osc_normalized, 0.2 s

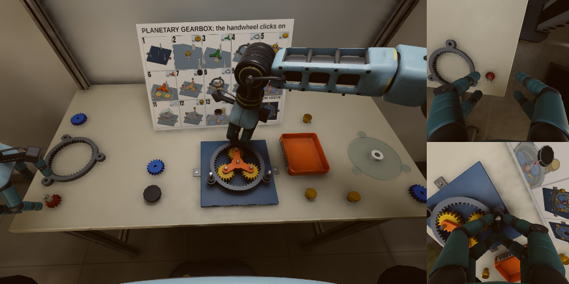R 460 -86 74, 0 1 -100, 87 -49 0, 13, tips 18 -13 131, 19 16 131, -19 6 128, -19 -7 128. L 291 367 134, 0 0 -100, -99 -17 0, 57, tips 18 36 131, 19 -37 131, -19 -36 131, -19 36 131. Base. Head -1 56. Camera 124 0 538, 56 -1 -83, -2 -100 0

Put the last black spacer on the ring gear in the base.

[0.000, 0.000, -0.030, 0.000, 0.000, 0.000, 1.00, 0.000, 0.000, 0.000, 0.000, 0.000, 0.000, 0.000, 0.000, 0.000, 0.000, 0.000, 0.000, 0.000, 0.000, 0.000, 0.000, 0.000, 0.000, -0.01, 0.000, 0.000, 0.000, 0.000, 0.000, 0.000, 0.000, 0.000, 0.000, 0.000, 0.000, 0.000, 0.000, 0.000, 0.000, 0.000, 0.000]
